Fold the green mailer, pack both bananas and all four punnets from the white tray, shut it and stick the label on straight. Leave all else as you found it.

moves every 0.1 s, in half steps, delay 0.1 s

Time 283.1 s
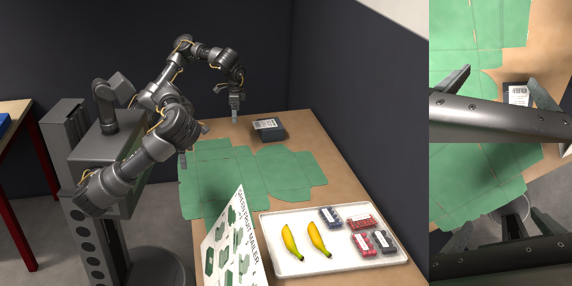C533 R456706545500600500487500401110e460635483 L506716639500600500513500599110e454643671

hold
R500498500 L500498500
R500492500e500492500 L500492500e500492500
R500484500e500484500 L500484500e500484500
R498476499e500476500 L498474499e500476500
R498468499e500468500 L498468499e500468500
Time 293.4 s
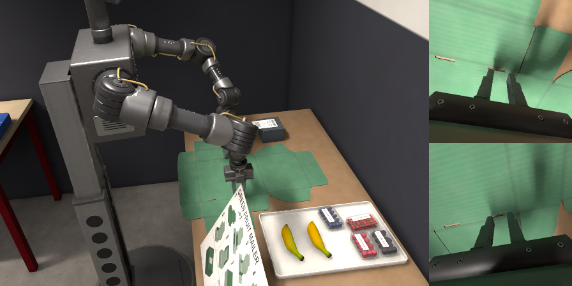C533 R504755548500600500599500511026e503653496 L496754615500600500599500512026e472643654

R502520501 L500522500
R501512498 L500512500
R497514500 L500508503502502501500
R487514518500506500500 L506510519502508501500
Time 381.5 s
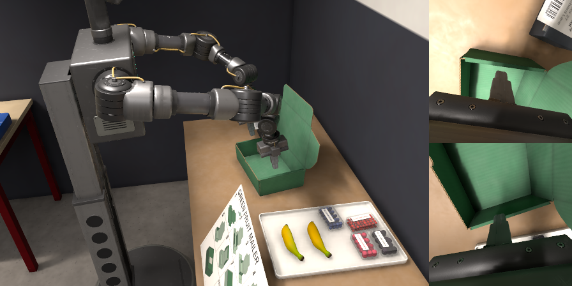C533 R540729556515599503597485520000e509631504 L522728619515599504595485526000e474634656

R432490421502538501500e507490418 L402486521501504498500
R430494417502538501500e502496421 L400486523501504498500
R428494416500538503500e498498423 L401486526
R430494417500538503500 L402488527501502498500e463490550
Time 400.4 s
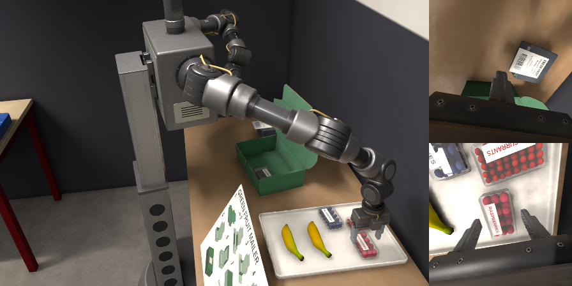C533 R607750476500600500599500514076e561638467 L515719652520598505594480526000e500626705

R500528500
R500524500
R498516499
hold
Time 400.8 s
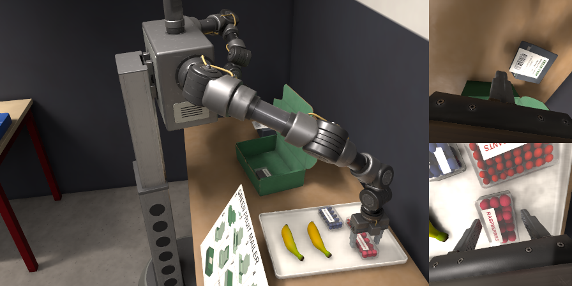C533 R607756476500600500599500513076e561644470 L515719652520598505594480526000e500626705

R499500502
hold
hold
R500500500500500500477
hold
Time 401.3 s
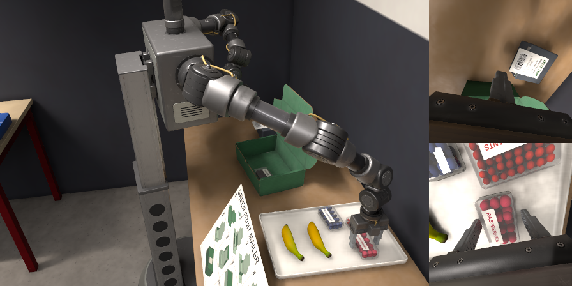C533 R607756476500600500599500513076e561644470 L515719652520598505594480526000e500626705

hold
hold
hold
hold
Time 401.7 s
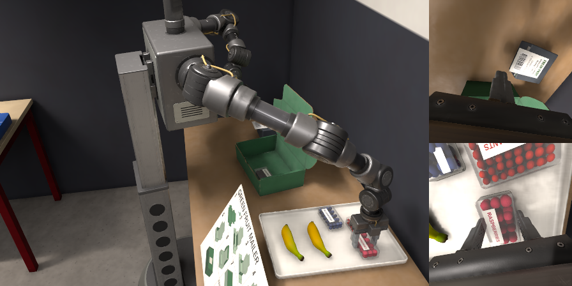C533 R607756476500600500599500513057e561644470 L515719652520598505594480526000e500626705

R500492500
R500480500
R498456506
R494424515
R483406530e501426456
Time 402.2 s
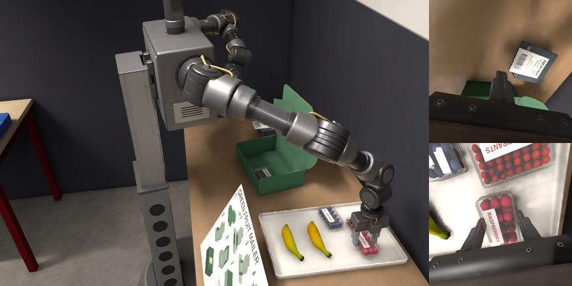C533 R607750477500600500599500514057e561637465 L515719652520598505594480526000e500626705

R472404541e497426460
R455420556e496442469
R438440576499498502500e496460482
R421462588499496502500e497478490
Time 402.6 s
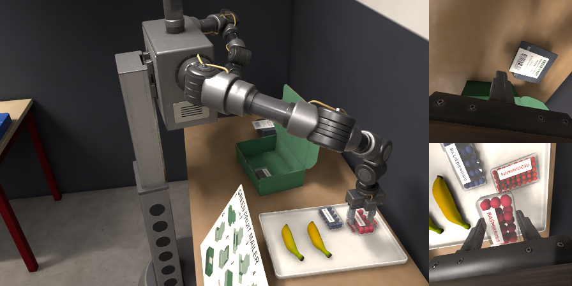C533 R601733485501600500599499513057e560626459 L515719652520598505594480526000e500626705

R415478596502494501500e505492506
R412492597e512504521
R414494598502496501500
R412496597499496502500
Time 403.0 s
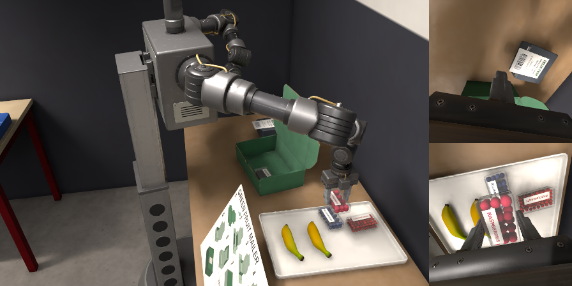C533 R584728504501600500599499516057e561623459 L515719652520598505594480526000e500626705

R411496598499494502500
R414496598e529516574
R414494598502496501500e530512587
R417494598500496500500
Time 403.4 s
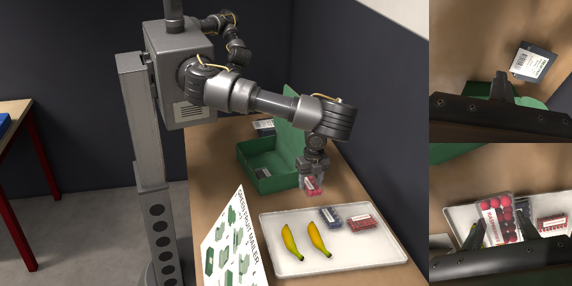C533 R566727524500600500598500520057e566627472 L515719652520598505594480526000e500626705

R425496604500494500500
R439498612
R456498619500496503500
R472498627500494503500e501506636
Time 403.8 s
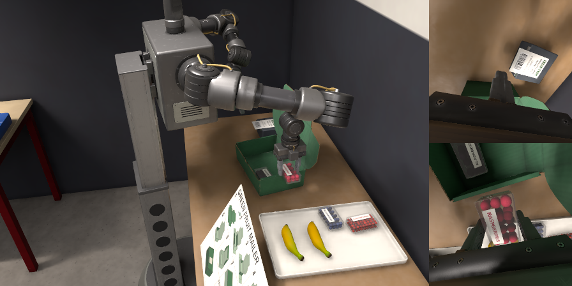C533 R549726549500600500597500523057e571632502 L515719652520598505594480526000e500626705

R486500629500494500500
R496502629
R500500627501496498500
R499502622
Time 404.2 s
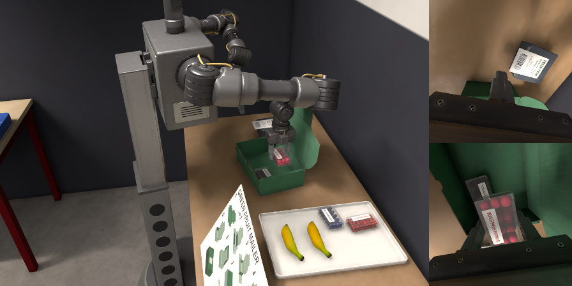C533 R547726576500600499597500526057e568633528 L515719653520598505594480526000e500626705

R495510616501496498500
R490516603e459508594
R488522586e460510580
R490520560
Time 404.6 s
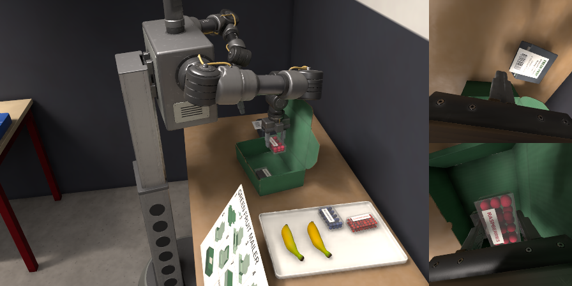C533 R545729599500600499596500528057e559634549 L515719653520598505594480526000e500626705

R495512526
R499502504502500501500
hold
hold
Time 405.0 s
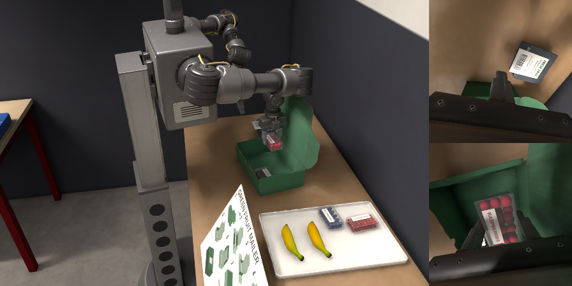C533 R544731605500600500596500528057e557636552 L515719652520598505594480526000e500626705

R501534498
R500572500
R498590499
R500584500501500498500
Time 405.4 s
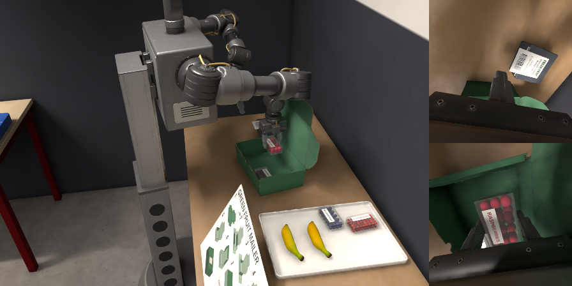C533 R544741604499600499596501528057e554644553 L515719653520598505594480526000e500626705

R501566498
R501544498
R500530500
R497524500
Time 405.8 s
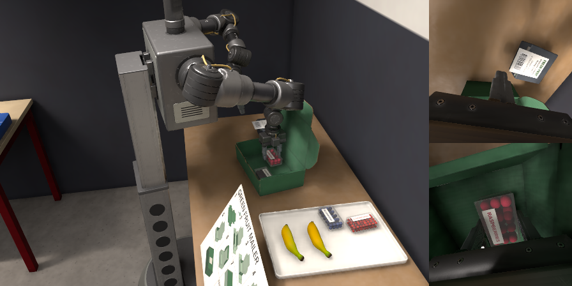C533 R544753604500600500596500528057e550650553 L515719652520598505594480526000e500626705

R500514500
hold
R501500498
hold
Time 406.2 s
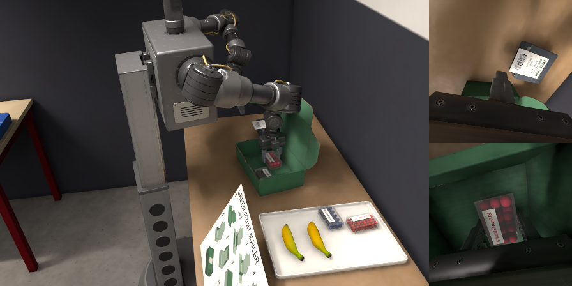C533 R544756604500600500596500528057e549652554 L515719652520598505594480526000e500626705

hold
R500500500500500500514
R500500500500500500512
hold
hold
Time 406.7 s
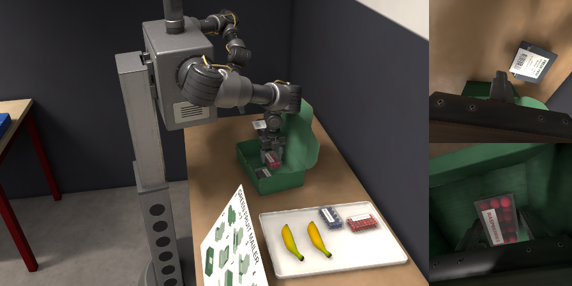C533 R544756604500600500596500528070e549652554 L515719652520598505594480526000e500626705

R500486500
R500460500e517470498
R500430497500506500500e529450492
R498406493500514500500
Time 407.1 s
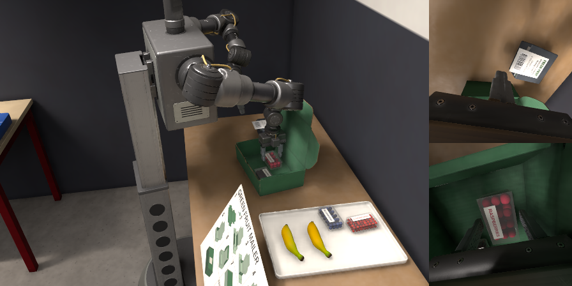C533 R544748604500600500596500527069e552647553 L515719652520598505594480526000e500626705

R499396482500522500500
R502396464500530500500e545440456
R506422432499536502500e548440443
R511460396499542502500e549462412
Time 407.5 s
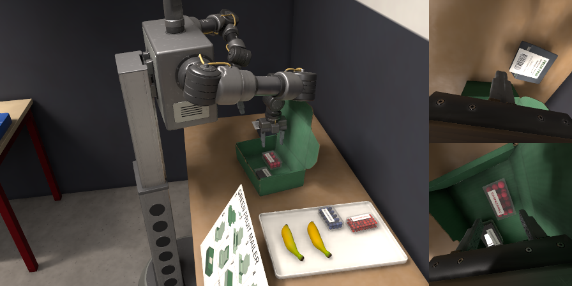C533 R544730599501600501599499511069e559638547 L515719653520598505594480526000e500626705

R512490371499546502500e544484391
R514500361499546502500e540482380
R513500362499544502500e531482378
R513498362499546502500e521490368
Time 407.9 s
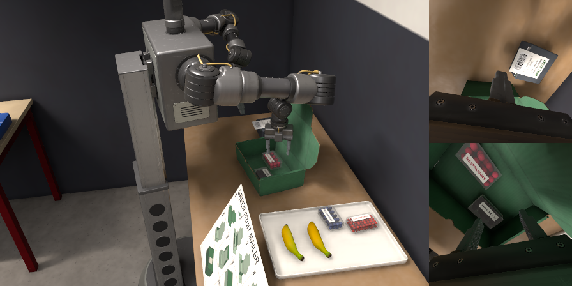C533 R548727569500600500597500475069e570630520 L515719652520598505594480526000e500626705

R520500367500546500500e509498364
R532502371500548500500e499494364
R550502380499548502500
R572502394499550502500e481496376
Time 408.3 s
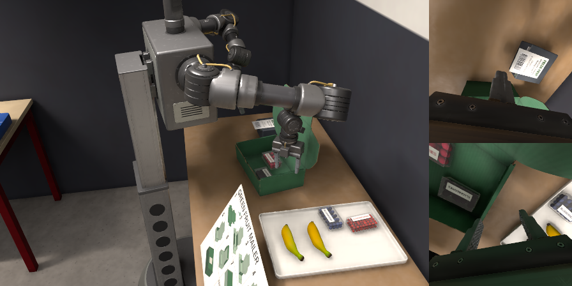C533 R554727543500600500582500443069e571629491 L515719652520598505594480526000e500626705

R593502410500548500500
R608502423500546500500
R618502433498546499500
R620502437498546499500
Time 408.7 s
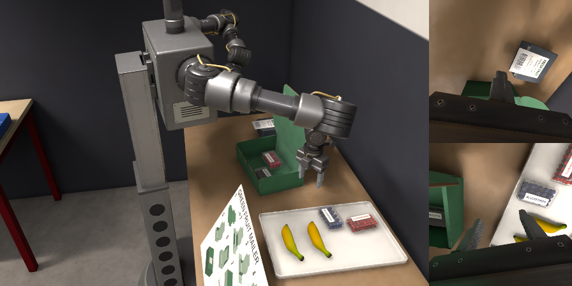C533 R573727527500600500562500421069e567628476 L515719652520598505594479526000e500626705

R620504437500546500500
R619510434500546500500
R608520436500540500500e504508515
R591532438500528497500e504516521
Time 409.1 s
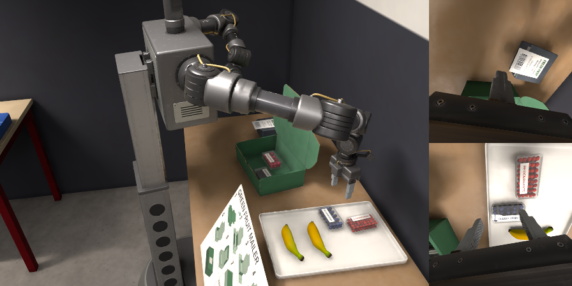C533 R598729514499600500532500405069e566628472 L515719652520598505594480526000e500626705

R572542444500516497500e506526529
R555552446
R537544460
R514524481
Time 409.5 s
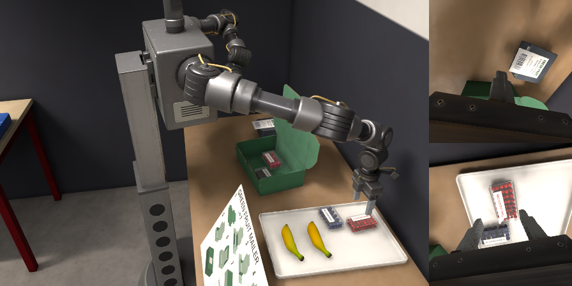C533 R613739501499600500522501402069e567635480 L515719652520598505594480526000e500626705

R502506497
R499502502498500499500
R499500502
R499504502500500500506
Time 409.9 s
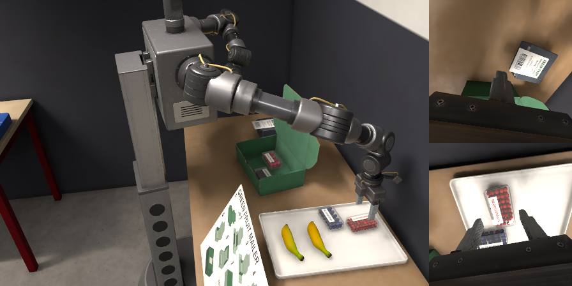C533 R613740501500600500522500402069e567635480 L515719652520598505594480526000e500626705

R501526498500500500500
R502546497
R501548498
R500536500
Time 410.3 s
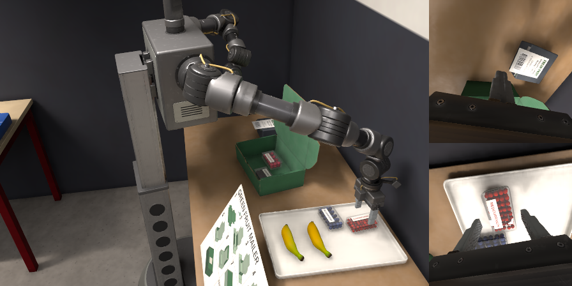C533 R613746500500600500522500402075e566639483 L515719652520598505594480526000e500626705

R500530500
R500528500
R500528500
R500524500
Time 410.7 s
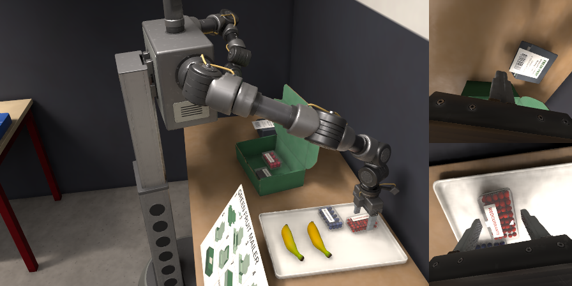C533 R613753500500600500522500402075e565646489 L515719652520598505594480526000e500626705

R500516503
R500506500
hold
hold
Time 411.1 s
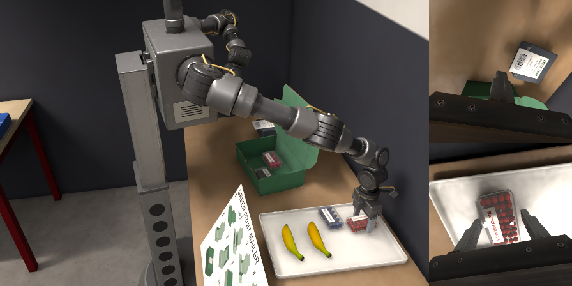C533 R613755500500600500522500402075e565648491 L515719652520598505594480526000e500626705

R500500500500502500478
hold
R500500500
hold
hold
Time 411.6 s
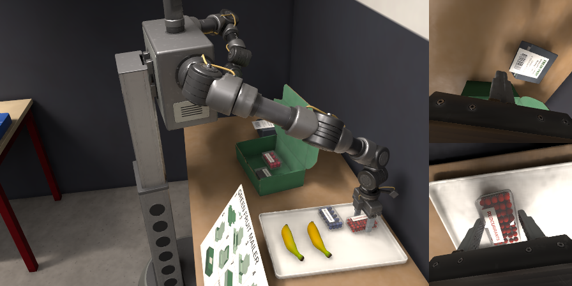C533 R614755500500600500521500402059e565648491 L515719652520598505594480526000e500626705

hold
R500492500
R500480500500500500495
R496454505
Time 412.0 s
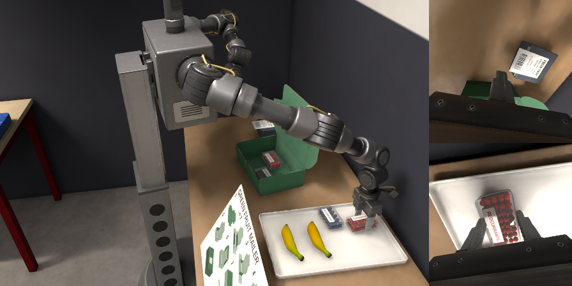C533 R614754500500600500521500402057e565647489 L515719652520598505594480526000e500626705

R489424512
R476406522e508422436
R462406531500498500500
R439420544499486502500
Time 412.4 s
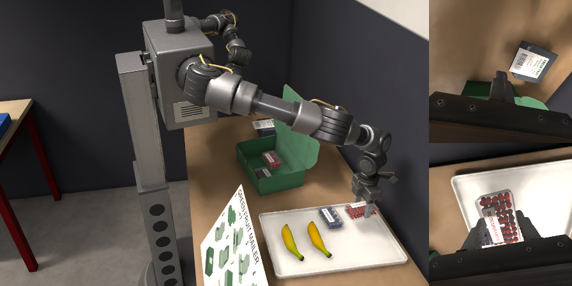C533 R610739504501600500521500402057e566637480 L515719652520598505594480526000e500626705

R418440556500464503500
R404460565500450503500
R393478570500446503500e502480497
R392490571499448502500
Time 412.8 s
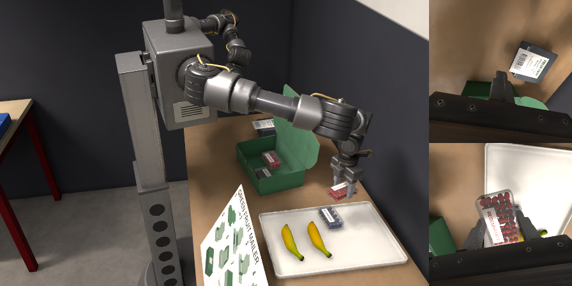C533 R594727515501600500545499411057e566627471 L515719652520598505594480526000e500626705

R389494572499448502500
R391494576500448503500
R391496578500448503500
R398496586502448501500e519510582
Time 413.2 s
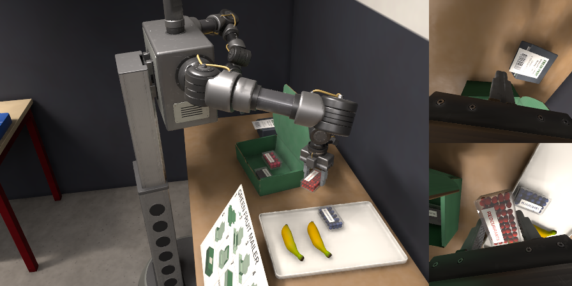C533 R568726533500600500578499438057e568628480 L515719652520598505594480526000e500626705

R406496592500448500500e520508600
R416498602499448502500e516512619
R425500606499450502500e507514630
R432500611500450500500e499512632
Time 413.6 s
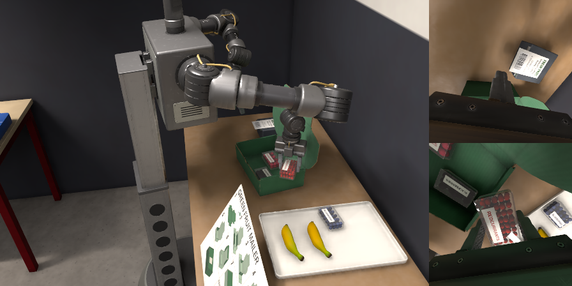C533 R552726550500600499594499466057e571629497 L515719652520598505594480526000e500626705

R436498612502450501500e488510633
R436498612502450501500e479506632
R438498613500450500500
R442504611500452500500
